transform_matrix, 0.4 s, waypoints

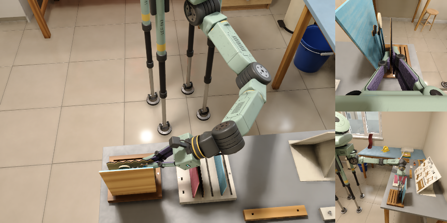R 752 -396 138, -26 -81 -53, -96 28 5, 3. Base. Camera 1125 -472 924, -55 19 -81, 35 94 -1
matrix: -0.111 -0.959 -0.259 0.752 -0.523 0.278 -0.806 -0.396 0.845 0.046 -0.532 0.138; gripper: 0.003
base: 0.000 0.000 0.000

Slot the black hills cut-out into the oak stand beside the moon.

matrix: -0.117 -0.959 -0.256 0.751 -0.548 0.278 -0.789 -0.400 0.828 0.048 -0.558 0.129; gripper: 0.000
